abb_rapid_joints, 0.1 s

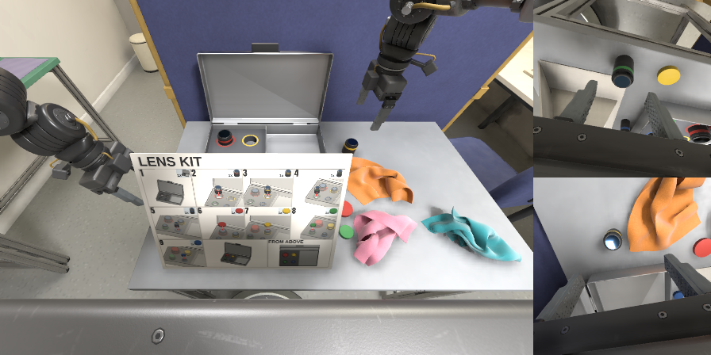R joints 118 24 -125 76 -75 30 45, 612 -290 187, 0 0 -100, -100 -6 0, 108. L joints 118 64 -122 128 -60 15 64, 403 319 107, 0 -34 -94, 100 0 0, 65. Torso joints 661. Base. Head 0 54. Camera 123 0 547, 58 0 -81, 0 -100 0
T_ROB_R: MoveAbsJ [118.5,24.2,-124.8,76.3,-74.6,30.2,44.8], vmax, fine, tool0;
T_ROB_R: g_MoveTo 107.7;
T_ROB_L: MoveAbsJ [118.3,64.0,-121.9,128.1,-59.9,14.9,64.5], vmax, fine, tool0;
T_ROB_L: g_MoveTo 65.1;
Set_torso [661.5];
Set_base [0.0,0.0,0.0];
Set_head [0.1,54.3];

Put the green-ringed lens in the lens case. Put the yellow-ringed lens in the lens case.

T_ROB_R: MoveAbsJ [117.3,24.3,-124.1,75.5,-75.0,29.5,53.6], vmax, fine, tool0;
T_ROB_R: g_MoveTo 100.0;
T_ROB_L: MoveAbsJ [118.4,64.0,-121.8,128.1,-60.0,15.1,64.6], vmax, fine, tool0;
Set_torso [660.1];
